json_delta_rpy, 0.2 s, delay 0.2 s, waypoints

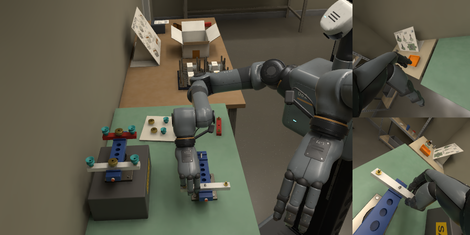R 552 -131 94, -1 1 -100, 56 83 0, 16, tips 17 29 123, 25 61 125, 6 61 124, -14 42 56. L 573 217 376, 0 0 -100, -95 -31 0, 96, tips 17 13 122, 29 -106 123, 6 -107 125, -18 -107 121. Base. Camera 994 432 875, -46 -67 -58, -80 59 -4

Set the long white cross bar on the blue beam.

{"right": {"position": {"x": 0.2, "y": -0.3, "z": 0.3}, "rotation": {"roll": 0.0, "pitch": 0.0, "yaw": -0.3}, "grip": 0.21, "thumb": {"thumb_x": -0.2, "thumb_y": -2.6, "thumb_z": 0.2}, "index": {"index_x": 0.1, "index_y": 2.9, "index_z": 0.3}, "middle": {"middle_x": 0.0, "middle_y": 2.3, "middle_z": 0.3}, "ring": {"ring_x": 0.2, "ring_y": -0.9, "ring_z": 0.7}}, "left": {"position": {"x": 0.1, "y": -0.7, "z": -0.4}, "rotation": {"roll": 0.0, "pitch": 0.0, "yaw": -0.6}}}
